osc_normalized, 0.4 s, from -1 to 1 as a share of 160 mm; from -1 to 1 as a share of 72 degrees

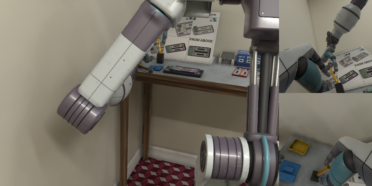R 770 337 934, -29 -18 -94, 29 92 -27, 15, tips 22 33 153, 23 83 154, 9 55 93. L 608 362 906, 88 -31 -36, -41 -10 -91, 12, tips 22 -35 154, 23 -82 155, 9 -54 92. Base. Camera -818 214 1254, 92 13 -37, 15 -99 3

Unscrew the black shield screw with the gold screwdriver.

[-0.003, -0.001, -0.007, 0.001, 0.000, 0.002, 0.82, 0.000, 0.034, 0.000, 0.001, -0.027, 0.000, 0.000, 0.000, 0.000, 0.000, 0.000, 0.000, 0.000, 0.000, 0.000, 0.78, 0.000, 0.000, 0.000, 0.000, 0.000, 0.000, 0.000, 0.000, 0.000, 0.000, 0.000, 0.000]
